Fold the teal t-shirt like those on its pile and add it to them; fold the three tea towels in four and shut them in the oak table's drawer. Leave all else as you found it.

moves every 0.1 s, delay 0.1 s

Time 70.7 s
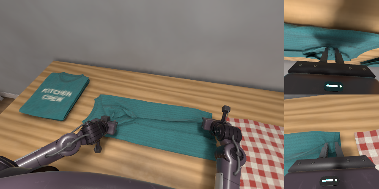C552 R588662332513574566598500481022e547627212 L461662328512578561402500519021e384594243 E512552

Le491482525
Le493484523
Le495485521
Le497486520
Le498487519
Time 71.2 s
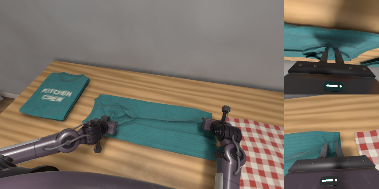C552 R588662332513574566598500481022e547627212 L461663328512578561402500519021e380585256 E512552

Le498489516
Le499490514
Le500491513
Le500491512
Le501492512
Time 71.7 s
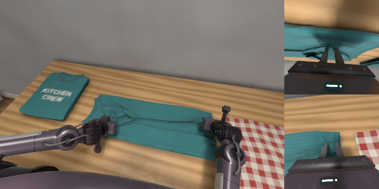C552 R588662332513574566598500481022e547627212 L461662328512578561402500519021e379580262 E512552

Le501492511
Le501493510
Re516501495
Re533501489
Re539500489
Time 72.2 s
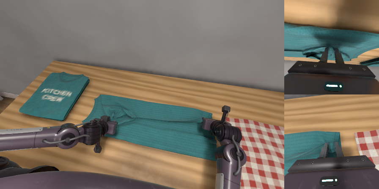C552 R588662332513574566598500481022e550627211 L461662328512578561402500519021e380576267 E512552

Re540498491
Re541496493
Re541493495
Re540491497
Re540489499
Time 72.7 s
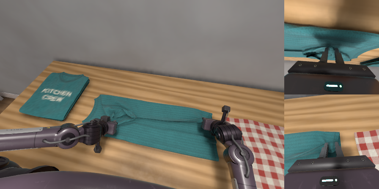C552 R587662332513574566598500481022e572625206 L461662328512578561402500519021e380576267 E512552

Re540487501
R500499499e539485503
Re537483505
Re536481507
Re535480509
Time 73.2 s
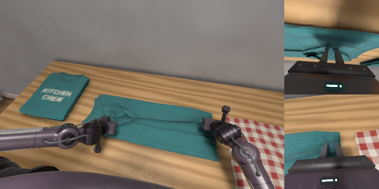C552 R587662332513574566598500481022e598615207 L461662328512578561402500519021e379576267 E512552

Re532479511
Re530478512
Re527477514
Re524477515
Re522477515 L499500499
